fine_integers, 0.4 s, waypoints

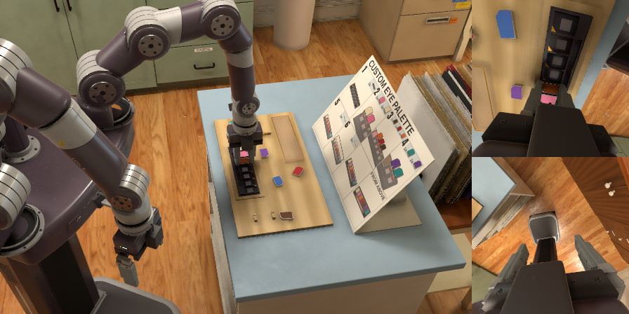R 324 -132 246, 0 0 -100, 0 -100 0, 94. L 346 393 32, 0 0 -100, -86 -52 0, 33. Base. Camera 702 -605 1153, -25 64 -73, 93 36 0
32402,-13200,24635,31415,2,-27,9400,34646,39296,3194,27361,-15422,40,3295,0,0,0

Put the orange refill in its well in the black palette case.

32440,-13204,24636,31415,2,-14,9400,34566,39322,2989,27313,-15441,12,4795,-10,5,-1
